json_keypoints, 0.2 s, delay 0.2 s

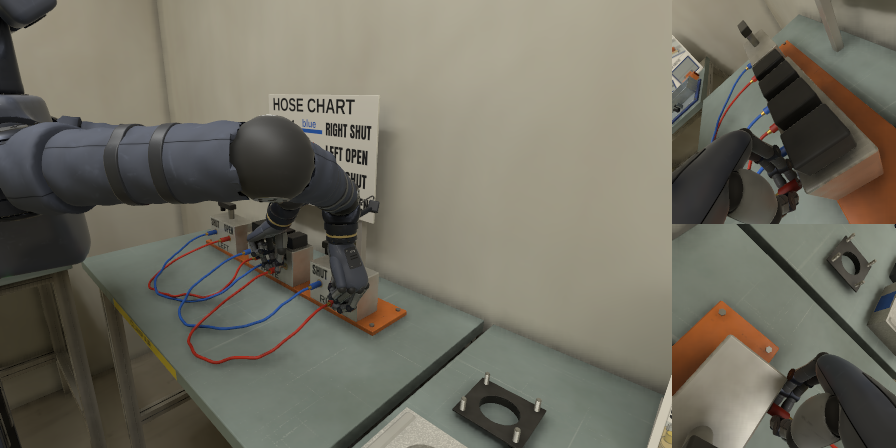R 533 -259 68, -15 48 -86, 14 -85 -50, 8, tips 14 34 124, 24 57 125, 6 58 126, -10 43 56, -22 42 51. L 494 -47 70, 1 -9 -100, 19 -98 9, 8, tips 15 -34 124, 24 -57 126, 6 -57 125, -10 -43 56, -22 -42 51. Base. Camera 126 -841 465, 54 78 -31, 82 -57 1
{"right": {"points": [550.9, -316.4, 171.5, 530.6, -246.8, 74.9, 534.5, -270.7, 60.9], "thumb": [13.8, 34.4, 123.9], "index": [23.6, 57.2, 125.3], "middle": [6.5, 57.5, 125.7], "ring": [-9.7, 42.9, 55.8], "little": [-22.1, 42.0, 51.1]}, "left": {"points": [492.5, -36.9, 189.9, 496.6, -60.7, 71.6, 491.3, -33.4, 69.2], "thumb": [14.7, -34.4, 123.8], "index": [23.7, -57.3, 125.5], "middle": [6.2, -57.4, 125.3], "ring": [-10.4, -42.9, 55.7], "little": [-21.9, -41.7, 50.9]}, "base": [0.0, 0.0, 0.000]}

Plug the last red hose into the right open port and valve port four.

{"right": {"points": [558.7, -315.2, 171.6, 539.4, -248.8, 73.0, 542.2, -265.9, 63.0], "thumb": [14.6, 38.8, 123.2], "index": [23.6, 55.0, 124.2], "middle": [6.4, 53.9, 124.4], "ring": [-9.8, 43.1, 55.6], "little": [-21.5, 41.2, 50.8]}, "left": {"points": [500.3, -34.8, 189.8, 504.3, -54.8, 71.1, 500.4, -35.2, 69.4], "thumb": [15.7, -39.5, 122.8], "index": [23.7, -54.4, 124.5], "middle": [6.2, -54.5, 124.3], "ring": [-10.7, -43.2, 55.4], "little": [-21.2, -40.8, 51.4]}, "base": [-0.1, 0.0, 0.000]}
